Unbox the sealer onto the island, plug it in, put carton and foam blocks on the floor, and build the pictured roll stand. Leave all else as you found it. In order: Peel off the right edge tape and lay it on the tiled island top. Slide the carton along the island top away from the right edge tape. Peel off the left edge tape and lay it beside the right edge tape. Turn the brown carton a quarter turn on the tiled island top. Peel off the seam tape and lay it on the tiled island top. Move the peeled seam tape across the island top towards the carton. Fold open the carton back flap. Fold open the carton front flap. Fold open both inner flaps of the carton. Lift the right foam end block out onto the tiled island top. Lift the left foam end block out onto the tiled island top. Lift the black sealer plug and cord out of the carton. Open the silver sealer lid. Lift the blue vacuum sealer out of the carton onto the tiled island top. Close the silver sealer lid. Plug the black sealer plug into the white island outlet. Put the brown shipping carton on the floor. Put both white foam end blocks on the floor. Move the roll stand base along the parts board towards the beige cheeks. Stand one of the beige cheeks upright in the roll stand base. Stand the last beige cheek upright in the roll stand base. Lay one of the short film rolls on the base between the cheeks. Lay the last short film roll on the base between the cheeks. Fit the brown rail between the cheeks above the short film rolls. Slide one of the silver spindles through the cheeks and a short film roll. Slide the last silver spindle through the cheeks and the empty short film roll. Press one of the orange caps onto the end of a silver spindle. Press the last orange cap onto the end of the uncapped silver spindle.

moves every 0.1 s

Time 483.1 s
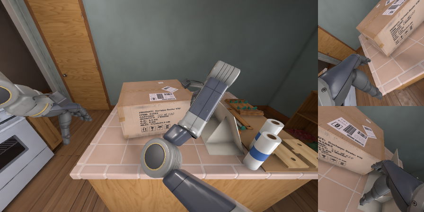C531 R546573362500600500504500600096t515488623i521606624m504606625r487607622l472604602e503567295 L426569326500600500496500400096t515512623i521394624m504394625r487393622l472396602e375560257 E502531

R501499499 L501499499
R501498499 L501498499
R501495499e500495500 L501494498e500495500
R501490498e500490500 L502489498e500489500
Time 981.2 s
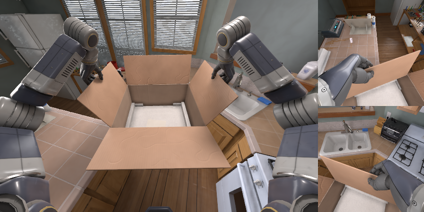C541 R570563379472584547595531501000t515549621i521563624m504563625r487563621l472584609e599551296 L427563377526584547595469501008t516447621i521416628m505433624r488424621l472419610e402554302 E500541

Lt501491496 B476510438
Lr500501500 B479509445
B482508453
B486506461
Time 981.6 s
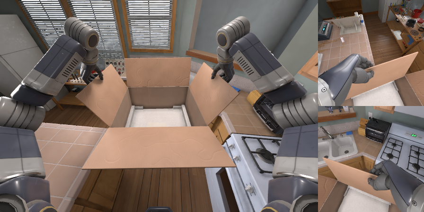C541 R570563379472584547595531501000t515549622i521563624m504563625r487563621l472584609e598552298 L427563378526584547595469501008t516448621i521416628m505434624r488423621l472419610e401554302 E500541

Lr500499500 B489504471
B493503482
B497501493
Lr500501500
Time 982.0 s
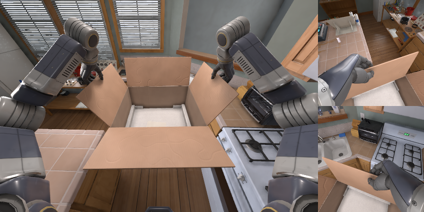C541 R570563379472584547595531501000t515549622i521563624m504563625r487563621l472584609e598552301 L427563378526584547595469501008t516448621i521416628m505434624r487423621l472419610e401554301 E500541

hold
hold
Lr500499500
hold
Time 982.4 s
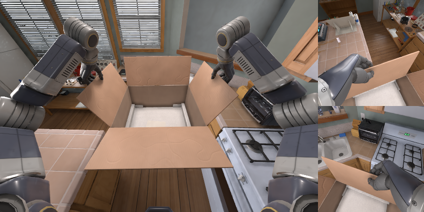C541 R570563379472584546595531501000t515549622i521563624m504563625r487563621l472584609e598551300 L427564377527584547595469501008t516448621i521416628m505434624r488423621l472419610e401554300 E500541

hold
Lr500501500
hold
hold
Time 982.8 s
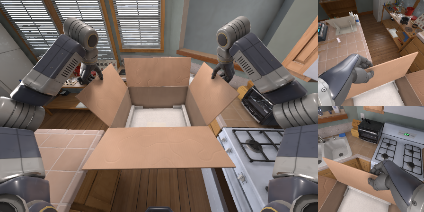C541 R570563379472584547595531501000t515549622i521563624m504563625r487563621l472584609e598552301 L427563378527584547595469501008t516448621i521416628m505434624r488423621l472419610e401554301 E500541

R500511498e504500497 L500511498r500499500e496500496
R500525497e510499492 L500525497e490501491
R501537497e512508492 L500537497e489509490
R501546497e510519495 L500546497e491520492
